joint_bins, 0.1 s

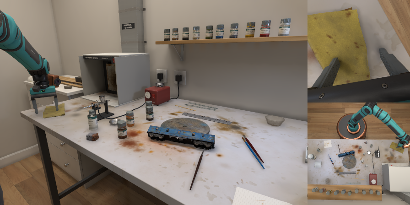R joints -12 22 91 0 66 -8, 835 164 16, 1 0 -100, -34 94 0, 84. Camera -163 -304 332, 95 -9 -29, -11 -99 -2

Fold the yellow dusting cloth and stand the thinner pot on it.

128 124 134 128 126 128 195
